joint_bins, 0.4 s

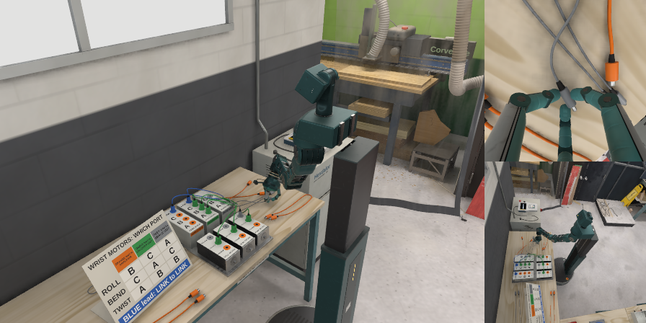R joints 43 34 56 29 -112 41, 458 -273 33, 16 -7 -98, 14 -99 9, 19, tips 0 -17 151, 16 9 151, -16 9 151. Torso joints 752. Base. Camera -559 1183 1252, 56 -67 -48, -78 -63 -2

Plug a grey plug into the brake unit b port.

137 139 106 116 127 93 8 128 128 128 128 128 128 128 128 129 128 128 128 128
